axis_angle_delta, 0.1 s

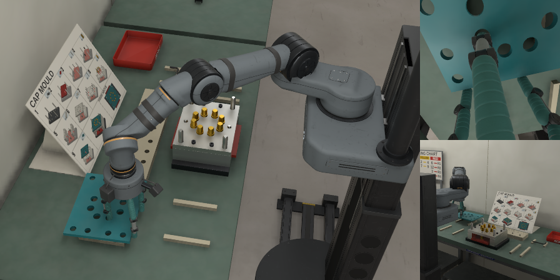R 595 301 70, -1 1 -100, 52 -85 -1, 88. Base. Camera 275 1214 1304, 9 -71 -70, -99 -16 4

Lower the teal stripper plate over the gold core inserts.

position: -0.1 0.1 3.2; rotation: -0.63 -0.78 0.02 1.6; gripper: 7.9
base: 0.0 0.0 0.0
